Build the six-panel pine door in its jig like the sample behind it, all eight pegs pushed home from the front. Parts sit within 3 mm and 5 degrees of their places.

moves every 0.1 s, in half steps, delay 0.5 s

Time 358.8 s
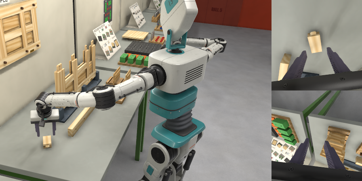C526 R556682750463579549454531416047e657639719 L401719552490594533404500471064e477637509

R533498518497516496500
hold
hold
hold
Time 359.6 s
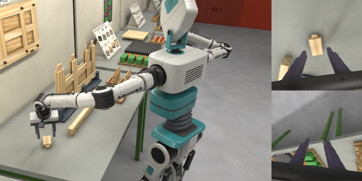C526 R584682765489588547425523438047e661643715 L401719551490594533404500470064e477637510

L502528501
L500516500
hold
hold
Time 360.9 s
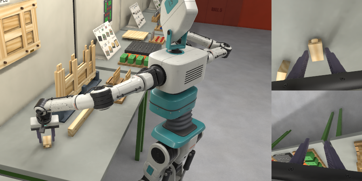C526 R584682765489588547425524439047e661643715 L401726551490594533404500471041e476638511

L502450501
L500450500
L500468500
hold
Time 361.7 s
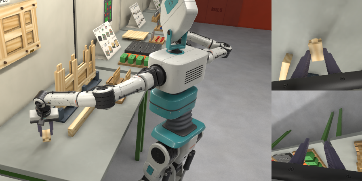C526 R584682765489588547425524439047e661643715 L401715551490594533404500470039e478636509

L536428551505508516500
L538426564507510517500
L535430571508510518500e533498481
L535434575508510518500
L533438579508510518500
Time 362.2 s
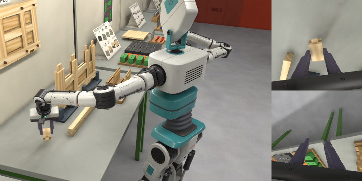C526 R584682765489588547425524439047e661643715 L402713553489594533404499472039e480635508

L531440582507510520500
L530442584507508520500
L529444586505508521500
L529446590505510521500
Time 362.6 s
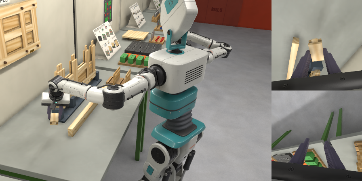C526 R584682765489588547425524439047e661643715 L411695568477589539404485478039e490632502

L528448592507510522500
L526450591506508523500
L523452592504508522500
L522454594504508522500
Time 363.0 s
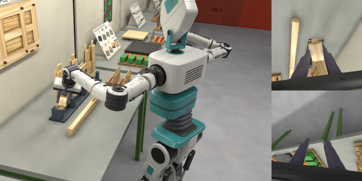C526 R584682765489588547425524439047e661643715 L417682586466583545406471483039e490632502

L522456594504508522500
L522456594503508524500
L521458595503506524500
L521460597503506524500e424518600
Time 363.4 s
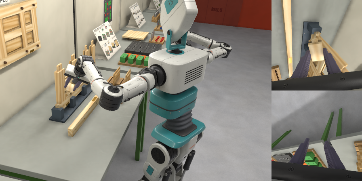C526 R584682765489588547425524439047e661643715 L423671604457576549411457488039e484633505

L520460599502506526500e433512609
L520462599502504526500e441512618
L518464598502504526500e454510620
L515466599500504525500e466500623
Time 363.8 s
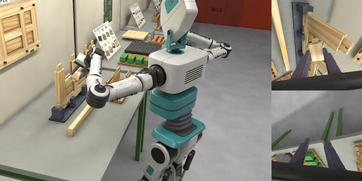C526 R584682765489588547425524439047e661643715 L428661625447566553419442492039e469638517

L517468600499504527500
L516468602499504527500
L514470601501504528500
L511474601501502528500
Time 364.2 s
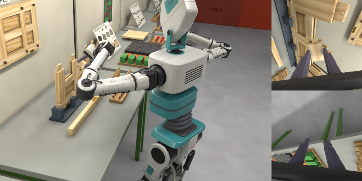C526 R584682765489588547425524439047e661643715 L432653647438555556431428494039e453642541

L509476602499502527500
L508480604499502527500
L506484603499502527500e524486586
L502490603498500529500
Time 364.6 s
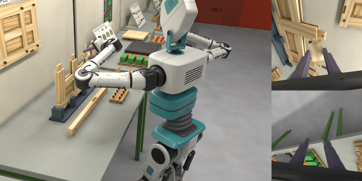C526 R584682765489588547425524439047e661644715 L435645669430542557447416496039e448641568

L497494603498500529500
L490506604497500528500
L484514598497500526500
L478524583497500523500
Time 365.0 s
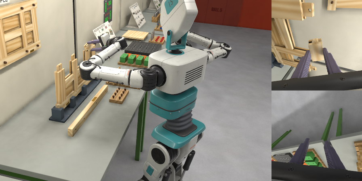C526 R584682765489588547425524439047e661644715 L437640692423527558465406497039e451640591

L474528565497498519500
L481520535499500511500
hold
L495506497
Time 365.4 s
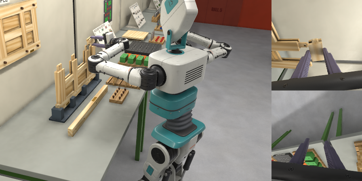C526 R584682765489588547425524439047e661643715 L436639717418509556488401499039e461639614

hold
L496504500
L492508498499498497500
L490516497
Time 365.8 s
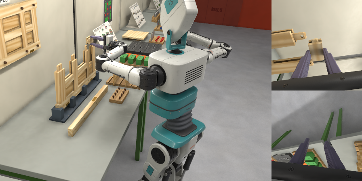C526 R584682765489588547425524439047e661643715 L433643729417500555500400500039e466642620

L494524499493500501500e501500503
L497530501487500502500e500496500
L500528500487500502500
L502524501489500503500
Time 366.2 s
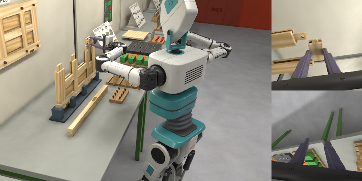C526 R584682765489588547425524438047e661643715 L432643729417500556500400500039e466642620

L500516500
L500512500
L501506503
L501504503
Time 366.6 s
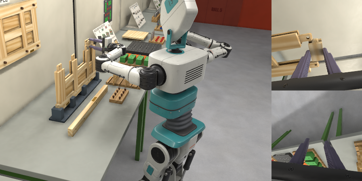C526 R584682765489588547425524439047e661643715 L431648729416503555500400505039e466642620

L501502503
L501502503503500499500
L500502500505500498500
L500504500508500498500
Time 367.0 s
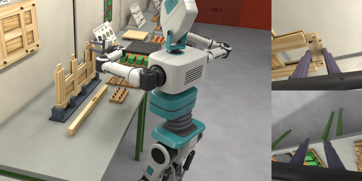C526 R584682765489588547425524439047e661644715 L431652729416504555501401510039e466644620

L500506500511500497500
L498508499509500496500
L499514497506500497500
L499520497505500496500
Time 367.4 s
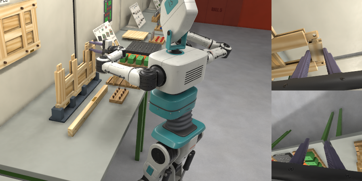C526 R584682765489588547425524439047e661644715 L431653729416504555501400509039e466644621

L499514497
L499514497
L498510499
hold
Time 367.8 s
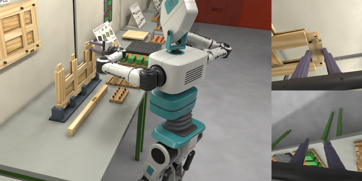C526 R584682765489588547425524439047e661644715 L431652729416500555501400502039e466646620

hold
hold
L500528500
L500558500
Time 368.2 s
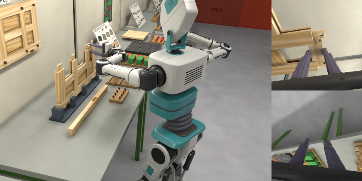C526 R584682765489588547425524439047e661644715 L431656729417501555499400500039e466648620

L500572500
L501570498e512530504
L503564499
L500558500
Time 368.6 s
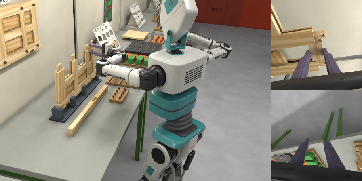C526 R584682765489588547425524439047e661644715 L431657729416501555499400500039e466648620

L500546500
L500530500
L501516498
hold
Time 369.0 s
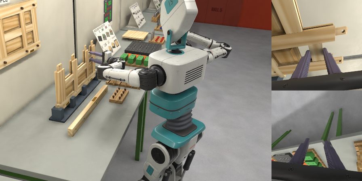C526 R584681765489588547425524439047e661643715 L431674729417501555499400500039e469657621

hold
hold
hold
L498500499500500500510
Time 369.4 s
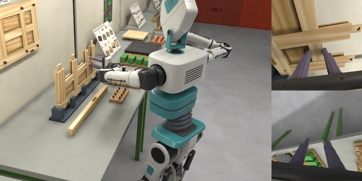C526 R584682765489588547425524439047e661643715 L431681729417501555499400500039e471661621

L498500499500500500508
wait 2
R495498497498502499500 L500504500
R474488481491514504500 L511502497
R446478464484526509500 L528502495
R422484458479534509500 L547500489
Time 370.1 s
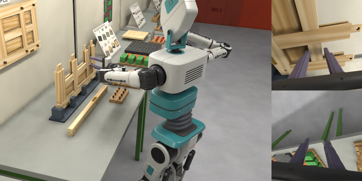C526 R584682765489588547425524439047e661643715 L431681729417501555499400500048e471661621

R411498459476536510500 L557498487e505500507
R406510463476538510500 L538498493
R406518468476540510483 L513498498
R402524470477538508500e405456529
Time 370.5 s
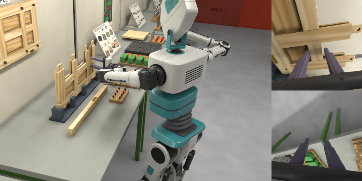C526 R580680762490589544420519443047e659641717 L433681728417501555499400500047e471661621

R404528471478538507500e405462521
R409534476479538505500
R410542477479538505500
R414550479480536503500
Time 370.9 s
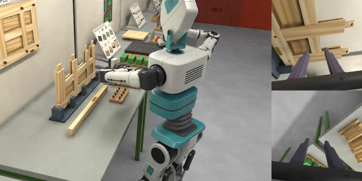C526 R561680754495595530406505466047e641627728 L442681726417501555499400500047e471661621

R420556480483534502500
R434558483486530501500
R450554487488524501500
R473534495495514502500
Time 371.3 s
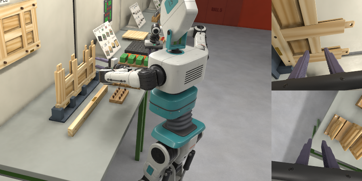C526 R538688747499599513400499499030e613619734 L442681726417501555499400500047e471661621

hold
hold
hold
hold
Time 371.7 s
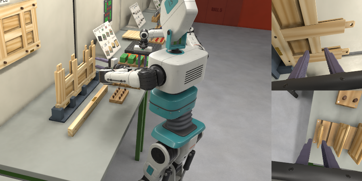C526 R524699743501600502402501520030e599622734 L442681726417501555499400500047e471661621

hold
R500518500
R502536501e497508501
R502544501
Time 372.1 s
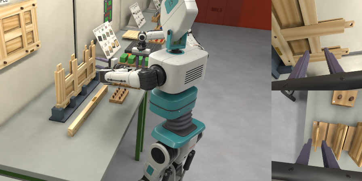C526 R522702743500600501403500524030e596625734 L442681726417501555499400500047e471661621

R500540500 L500500500
R500542500
R500542500499500502500
R500542500
R500538500
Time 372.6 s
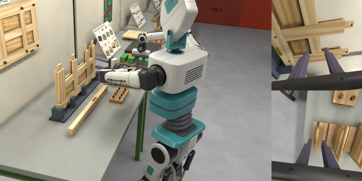C526 R522707743500600501403500524030e595626734 L442681726417501555499400500047e471661621

R500524500
hold
hold
R500498500500500500470
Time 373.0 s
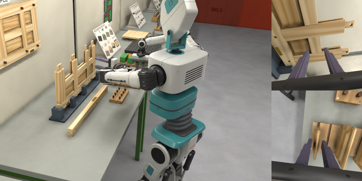C526 R522716743500600500403500524030e594631735 L442681726417501555499400500047e471661621

hold
hold
hold
hold
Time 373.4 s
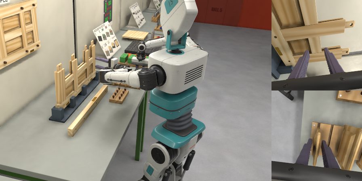C526 R522720743500600500403500524030e594632735 L442681726417501555499400500047e471661621

hold
R500498500
R500480500
R500460500
R500446500e508472498
R500436500e505464496
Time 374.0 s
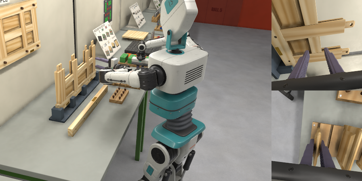C526 R522720743500600500403500524017e594632735 L442681726417501555499400500047e471661621

R500426500
R500422500
R500428500
R500442500
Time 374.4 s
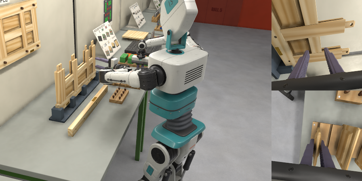C526 R522714743499600500403499524017e595629735 L442681726417501555499400500047e471661621

R500468500
R500490500
hold
hold
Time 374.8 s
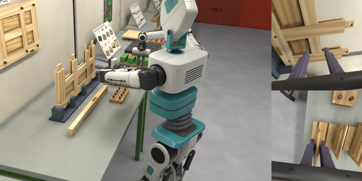C526 R522698743499600500403499524017e597622734 L442681726417501555499400500047e471661621

R523476494 L491500461503496486500
R548450487 L483502421503492472500
R561434483e564474496 L480500398506492467500
R566432483 L480500394506490467500
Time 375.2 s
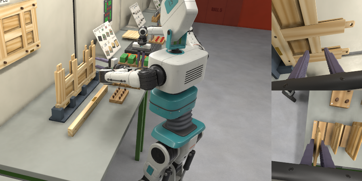C526 R522692743500600500403500524017e597621734 L442681726417501555499400500047e471661621

R569430482 L476502392506488467500e454496416
R568432484 L477502390507488470500e459492415
R562438486 L478500388507486470500e466496411
R552448487 L478500388505486469500e474494413
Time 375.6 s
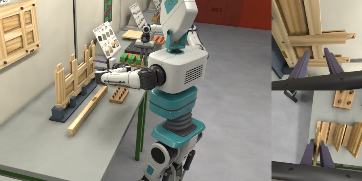C526 R529685741499600500403499524017e602619734 L440682715416511553486401498047e466661615

R529470493 L477500390504484471500e477492411
L478502388504484471500e485490410
R500500500 L480502389504484471500e489484406
L480500389506482472500
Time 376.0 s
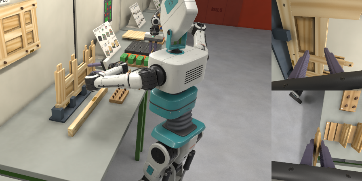C526 R543670738499600501403499524017e617615732 L435682691417529547463408491047e455660596

L480500389505480473500
L481500388503480472500
L481500388503480472500
L481500388503480474500
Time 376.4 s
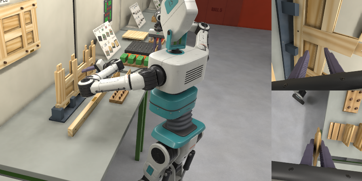C526 R549665737500600500403500524017e622614731 L431682667421546540444419482047e450659576

L480500389501478473500
L480498389501478473500
L482498390502478476500
L483498389502476476500
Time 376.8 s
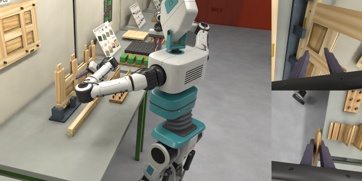C526 R549665736500600500403500524017e622614731 L427682643427560532432433471047e451655554

L483500389500474475500
L483498391499474477500
L485498401498476478500
L488498416497478480500
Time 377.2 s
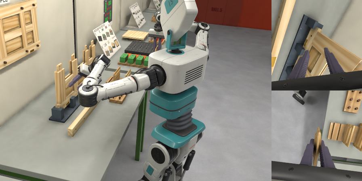C526 R549665736500600500403500524017e622614731 L423682618436573522426448458047e458647532

L492500451498486487500
L497500485
hold
L500500500
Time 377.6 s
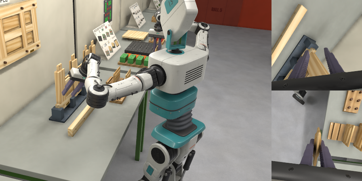C526 R549665736500600500403500524017e622614731 L419681591448585510427463442047e473636513

B500500502
B500500512
B500500528
R498498499 L499500497 B500500541
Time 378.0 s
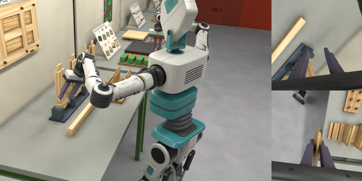C526 R549665736500600500403500524017e622614731 L418681585453588507429466438047e475635511

R496498498 B500500544
L501500498 B500500535
B500500517
R504502502 L500500504 B504500503
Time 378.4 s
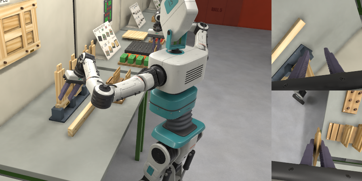C526 R546665736499600500402499521017e620614731 L419681581452588505431466437047e477635510

L500500504 B509500498
B509500499
hold
hold
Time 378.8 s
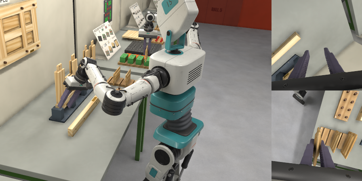C526 R530665731500600500400500510017e604613736 L423681563452588500438466429047e489635498

R504496497 B501500500
B502500500
B504500500
B505500500
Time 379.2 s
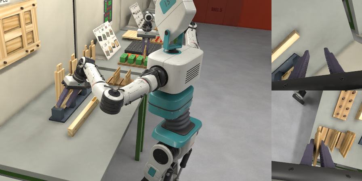C526 R528665733500600500400500510017e602614737 L420681565452588500438466429047e487635500

B505500500
B506500500
B507500500
B507500500
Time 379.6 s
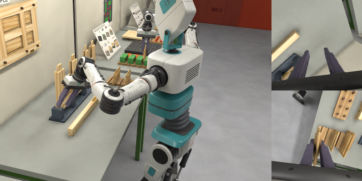C526 R528665733500600500400500510017e602614738 L419681565452588500438466429047e487635500

B508500500
B509500500
B509500500
B509500500
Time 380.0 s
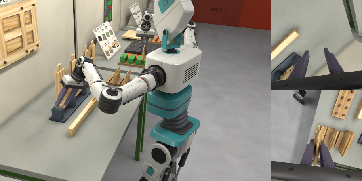C526 R526665735500600500400500510017e600614739 L418681567452588500438466429047e485635501

B510500500
B511500500
B511500500
B510500501
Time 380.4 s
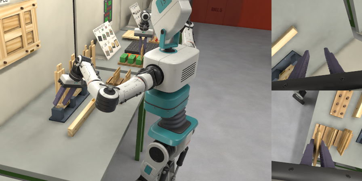C526 R523665737500600500400500510017e597614741 L414681569452588500438466429047e482635504

B510500501
B510500500
B511500499
B511500500
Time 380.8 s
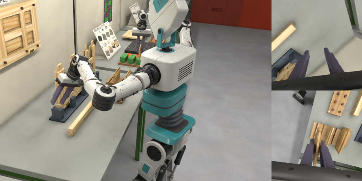C526 R519665739500600500400500510017e593614744 L411681572452588500438466429047e478635506

B510500500
B509500500
B509500500
B509500500
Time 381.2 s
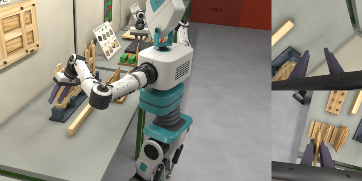C526 R515665742500600500400500510017e589614746 L407681574452588500438466429047e475635509

B508500500
B507500500
B507500500
B506500500
